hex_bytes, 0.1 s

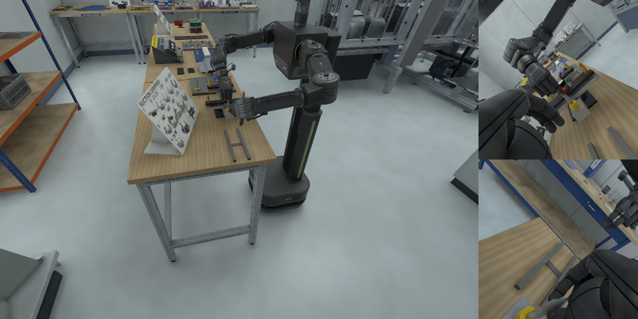R -45 562 1083, 1 100 -1, 37 -1 -93, 0, tips 9 34 103, 15 48 105, 6 37 64, -8 35 58, -18 33 51. L 11 525 848, -8 94 33, 23 34 -91, 52, tips 13 -7 105, 20 -71 106, 6 -72 105, -9 -34 55, -18 -33 50. Base. Camera 1595, 1 67 74, 100 -2 0

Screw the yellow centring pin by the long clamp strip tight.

800800800800800800FF77D97778277E58798248008008008008008008008008008008008008008008005A8800800800800800800800800800800800800800800800800800800
